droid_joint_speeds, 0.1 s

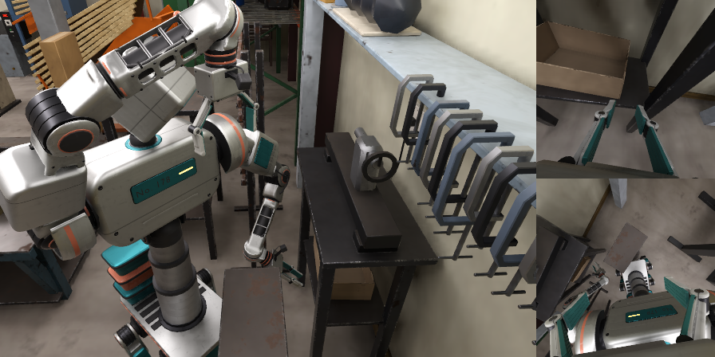R joints 150 -5 -94 58 -89 144 -164, 337 60 1439, 0 0 -100, 0 -100 0, 144. L joints 3 49 -79 98 121 95 -74, 293 436 575, 58 47 -66, 64 -77 1, 43. Torso joints 329. Camera 887 -395 1821, -56 60 -57, 74 68 -1

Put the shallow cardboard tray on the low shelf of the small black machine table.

done
